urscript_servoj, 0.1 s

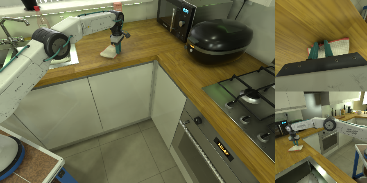R joints 8 63 36 0 80 -103, 1063 -141 925, 1 0 -100, -100 -10 -1, 20. Camera 236 -644 1494, 64 28 -71, 40 -92 0
servoj([0.1341, 1.1034, 0.6310, 0.0029, 1.3996, -1.8029])
rq_move(208)

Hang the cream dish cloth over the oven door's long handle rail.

servoj([0.1348, 1.1002, 0.6422, 0.0030, 1.3917, -1.8036])
rq_move(231)
